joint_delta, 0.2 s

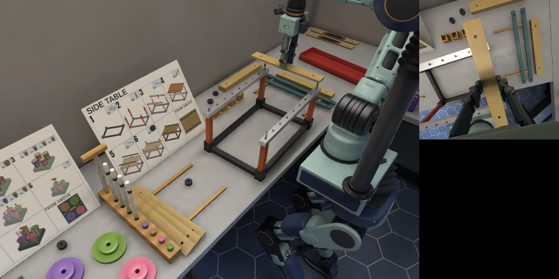R joints 93 51 116 111 -46 95 28, 360 -130 263, 0 -1 -100, 1 -100 1, 40. Torso joints 276. Base. Camera -172 908 880, 49 -55 -67, -75 -67 0

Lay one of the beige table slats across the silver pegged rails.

R473474521530538473559490 T502
